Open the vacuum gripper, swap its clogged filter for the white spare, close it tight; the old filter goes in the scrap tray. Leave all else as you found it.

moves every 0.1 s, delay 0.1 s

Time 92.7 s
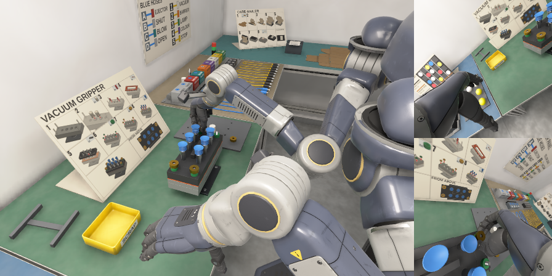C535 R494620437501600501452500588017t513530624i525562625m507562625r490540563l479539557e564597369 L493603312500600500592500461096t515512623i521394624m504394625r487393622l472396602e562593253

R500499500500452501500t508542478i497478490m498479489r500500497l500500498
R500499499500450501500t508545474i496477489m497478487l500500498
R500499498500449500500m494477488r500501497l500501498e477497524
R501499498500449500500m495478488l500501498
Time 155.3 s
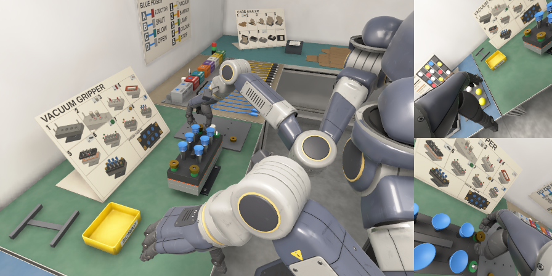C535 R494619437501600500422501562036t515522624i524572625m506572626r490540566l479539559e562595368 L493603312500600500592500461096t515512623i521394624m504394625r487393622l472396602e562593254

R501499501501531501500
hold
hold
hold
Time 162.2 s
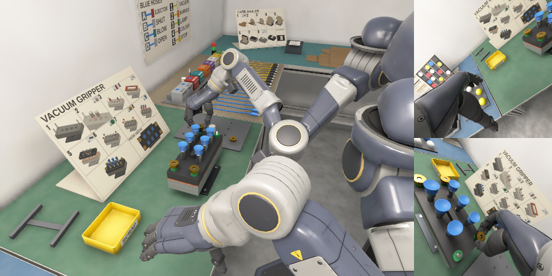C535 R494618437501600501403501476018t516529624i524562625m507563625r490541557l479540552e549596385 L493604312500600500592500461096t515512623i521394624m504394625r487393622l472396602e562593253

R501498501t499520494r500501499l500501499
hold
hold
Rr499501499l500501500
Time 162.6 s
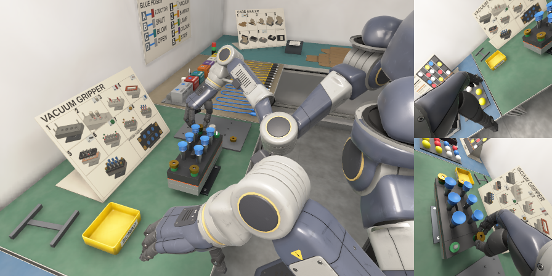C535 R494618437500600500409500458018t516529624i524562625m507563625r490542557l478541551e547594389 L493604312500600500592500461096t515512623i521394624m504394625r487393622l472396602e562593254

hold
Rt500511497i499495498m499495498
Rt500501500i500499500m500499500r501499500l500499500
Rt500499500i500501500m500501500
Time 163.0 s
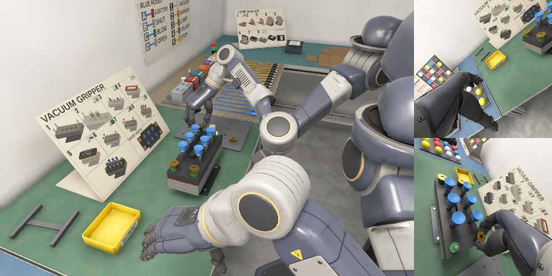C535 R494618437500600500409500458018t516529624i524561625m507563625r489543556l478542551e547594389 L493603312500600500592500461096t515512623i521394624m504394625r487393622l472396602e562593254

Rt500498500i500503500m500503500
Rt500497500i500504500m500504500
Rt500494500i500508500m500507500r500500502l501500501
Ri500507500r499501504l501500503
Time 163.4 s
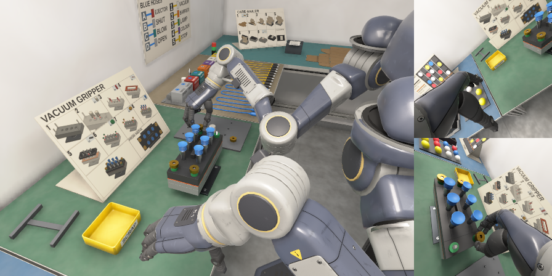C535 R494618437500600500409500458025t516526625i524565625m507566625r491542556l478541551e547594389 L493604312500600500592500461096t515512623i521394624m504394625r487393622l472396602e562593254

Rt499497500r500499505l500499503
Rr500499503l500498505
Ri499501500r500498504
R501500500500509500500l500500503
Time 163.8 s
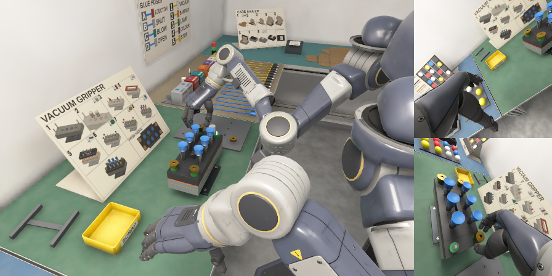C535 R494618437500600500409500458035t515521625i524572625m507572625r490541561l478540555e547594389 L493603312500600500592500461096t515512623i521394624m504394625r487393622l472396602e562593254

R501500500500530500500r500499503l501500502
R502500500500546500500r500500502e525504464
R502500500500551500500l501500501
R502500500501551500500r500501501l500500501
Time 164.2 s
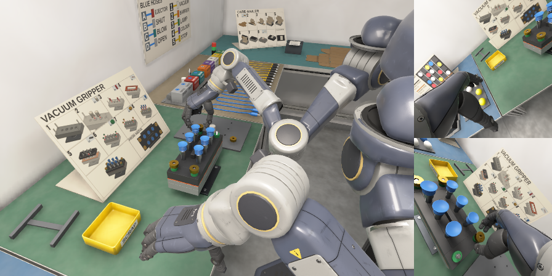C535 R494618437500600500400500497036t515521625i523572625m507572625r490539565l479539558e553595380 L493603312500600500592500461096t515512623i521394624m504394625r487393622l472396602e562593254

R501500501501550500500e523500474
R500500502501549500500
R500500501501549500500
R501499500501543500500
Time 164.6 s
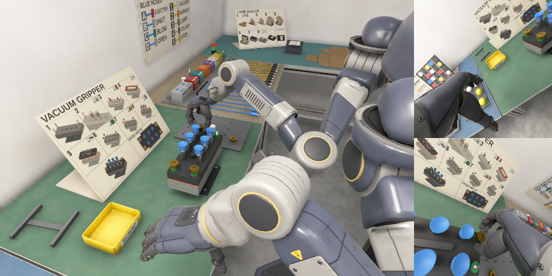C535 R494619437500600499426501567036t515521625i523572625m507572625r490540566l479539559e562595368 L493604312500600500592500461096t515512623i521394624m504394625r487393622l472396602e562593253

R501499501501524500500
R501499501501507500500
hold
hold
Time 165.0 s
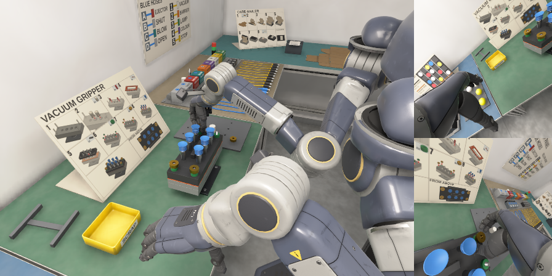C535 R493619437500600501458500591036t515521625i523572625m507572625r490540566l479539559e563595368 L493604312500600500592500461096t515512623i521394624m504394625r487393622l472396602e562593254

Rt500507500i500495500m500495500
hold
Rt500506500i500495500m500495500
Rt500506500i500495500m500495500
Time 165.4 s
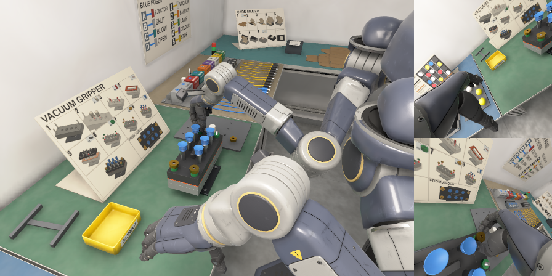C535 R493619437500600501458499591026t515527625i523568625m507567625r490540566l479539559e563595368 L493604312500600500592500461096t515512623i521394624m504394625r487393622l472396602e562593254

Rt500501499i500495500m500495500
Ri500495500m500495500
R501500501500494500500i500495500m500500499
R502500501499475500500t500501500i500494500
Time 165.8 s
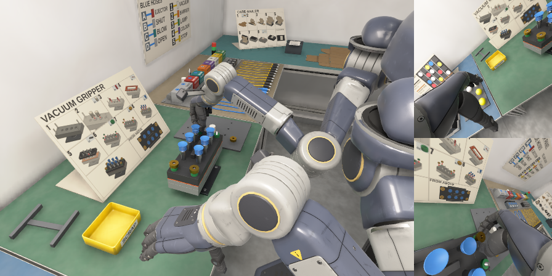C535 R493619437500600501457499590021t515527624i523562626m507563626r490540566l479539559e563595368 L493604312500600500592500461096t515512623i521394624m504394625r487393622l472396602e562593254

R502499500499459500500t501507499i500498499m499496499e500511508
R502499500500452500500t501515496i499495497m499492498r500500497l500500498
R502499501500449500500t502521493i498491496m499489496l501500497
R502499501500448501500r500500497
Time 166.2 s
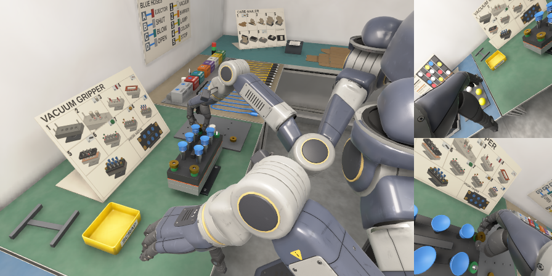C535 R494619437501600500412501548019t515529624i524561625m506563625r490540564l479539558e562598371 L493603312500600500592500461096t515512623i521394624m504394625r487393622l472396602e562593254

R502499501499448501500t501519494i498490497m500489496r500500497l501501497e472494531
R501498501499448500500r500500497e469488534
R501498502499453501500r500500497l500500498
R501498502499473501500r500500497l500500498
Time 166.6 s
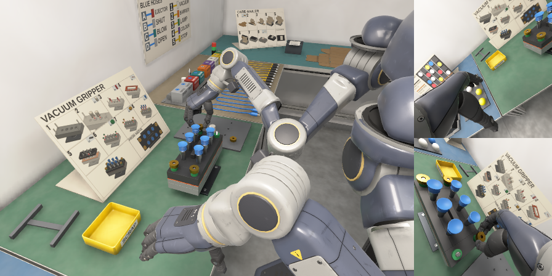C535 R494618437501600501404501472018t516529624i523561625m506563626r490540560l479540555e551596383 L493603312500600500592500461096t515512623i521394624m504394625r487393622l472396602e562593254

R502499501500491501500
R502499501t499519494r500501498l500501498
hold
hold
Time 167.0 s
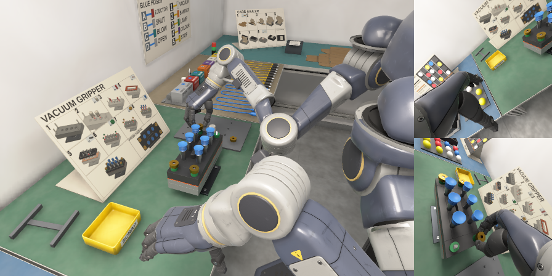C535 R494618437499600501410500457018t516529624i523561625m506563626r491541558l479540552e547595389 L493603312500600500592500461096t515512623i521394624m504394625r487393622l472396602e562593254

R501497501m499489495r499501499l500501499
R501494501
R501492501
R502492501500501500500m500489495r500501499
